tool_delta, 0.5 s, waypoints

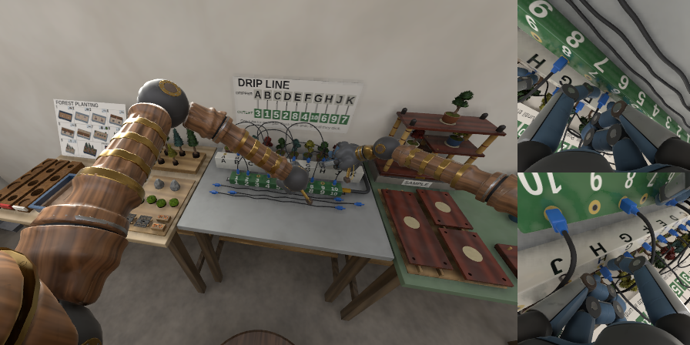R 316 607 723, -46 69 56, -37 -72 58, 0, tips 0 32 124, 23 0 179, 0 -27 67, -23 0 178. L 145 639 646, 11 69 72, -17 72 -67, 0, tips 0 -33 124, 22 0 179, 0 27 67, -22 0 179. Base. Camera 699, 0 68 73, 100 0 0

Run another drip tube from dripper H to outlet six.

R502518490503496496500t500502497i499500500m501535459r500500499 L498484493498504496501t500498497i500500500m501465459r500500500 B500500500
